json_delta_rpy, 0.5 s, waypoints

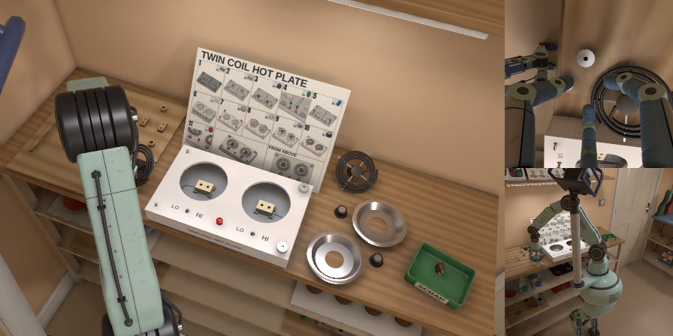R 347 314 69, 0 0 -100, 96 -29 0, 43, tips 0 -30 146, 26 14 147, -26 15 147. Base. Camera -177 -218 1030, 57 17 -80, 35 -94 5

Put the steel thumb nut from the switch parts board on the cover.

{"arm": {"position": {"x": -10.9, "y": 29.3, "z": -40.3}, "rotation": {"roll": 0.5, "pitch": -0.1, "yaw": 3.0}, "grip": 0.30, "thumb": {"thumb_x": 0.0, "thumb_y": -0.1, "thumb_z": 0.0}, "index": {"index_x": -0.1, "index_y": 0.0, "index_z": 0.1}, "middle": {"middle_x": 0.0, "middle_y": 0.6, "middle_z": 0.3}}}
